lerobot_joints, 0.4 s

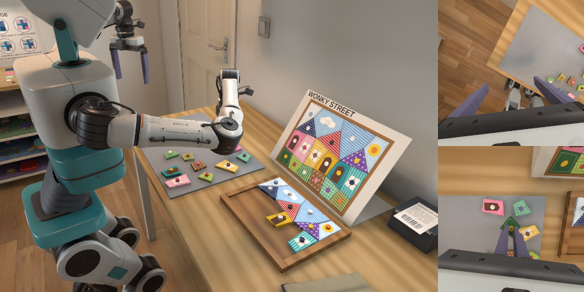R joints 74 23 -68 81 -107 103 70, 524 -120 857, 0 0 -100, -28 -96 0, 13. L joints 117 66 -84 121 -64 109 -89, 332 280 1045, 0 0 -100, 50 -87 0, 128. Torso joints 304. Base. Camera -94 -908 1451, 50 69 -52, 81 -59 0
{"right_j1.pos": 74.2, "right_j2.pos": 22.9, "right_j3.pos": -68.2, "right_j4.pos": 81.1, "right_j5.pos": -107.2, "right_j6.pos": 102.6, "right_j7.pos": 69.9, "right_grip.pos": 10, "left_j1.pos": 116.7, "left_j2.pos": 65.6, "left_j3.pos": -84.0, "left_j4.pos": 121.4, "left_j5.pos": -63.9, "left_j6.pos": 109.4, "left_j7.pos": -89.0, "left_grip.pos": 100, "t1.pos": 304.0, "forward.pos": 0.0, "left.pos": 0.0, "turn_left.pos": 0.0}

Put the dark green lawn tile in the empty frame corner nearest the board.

{"right_j1.pos": 73.8, "right_j2.pos": 37.3, "right_j3.pos": -70.4, "right_j4.pos": 95.3, "right_j5.pos": -102.0, "right_j6.pos": 101.0, "right_j7.pos": 59.0, "right_grip.pos": 0, "left_j1.pos": 116.5, "left_j2.pos": 65.6, "left_j3.pos": -84.1, "left_j4.pos": 121.6, "left_j5.pos": -64.0, "left_j6.pos": 109.2, "left_j7.pos": -89.0, "left_grip.pos": 100, "t1.pos": 305.6, "forward.pos": 0.0, "left.pos": 0.0, "turn_left.pos": 0.0}
